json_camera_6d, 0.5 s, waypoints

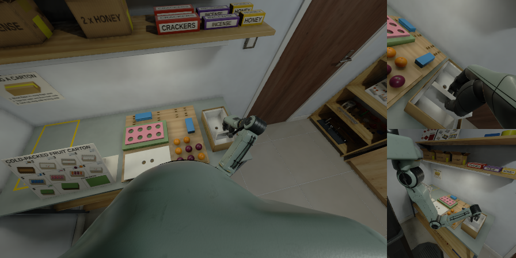R 211 16 810, 0 55 84, -29 -80 52, 11, tips 19 42 148, 27 71 150, 5 71 149, -17 70 145. Base. Head -12 57. Camera 871, 0 -54 -84
{"arm": {"position": [0.211, 0.016, 0.810], "rotation": [-0.957, 0.243, -0.159, -0.291, -0.802, 0.523], "gripper": 0.011, "thumb": [0.019, 0.042, 0.148], "index": [0.027, 0.071, 0.150], "middle": [0.005, 0.071, 0.149], "ring": [-0.017, 0.070, 0.145]}, "base": [0.000, 0.000, 0.000], "head": [-0.203, 0.999]}

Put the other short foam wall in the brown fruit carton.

{"arm": {"position": [0.211, 0.023, 0.820], "rotation": [-0.955, 0.243, -0.172, -0.297, -0.797, 0.525], "gripper": 0.000, "thumb": [0.018, 0.051, 0.146], "index": [0.027, 0.064, 0.147], "middle": [0.005, 0.070, 0.148], "ring": [-0.016, 0.069, 0.145]}, "base": [0.000, 0.000, 0.000], "head": [-0.205, 0.999]}
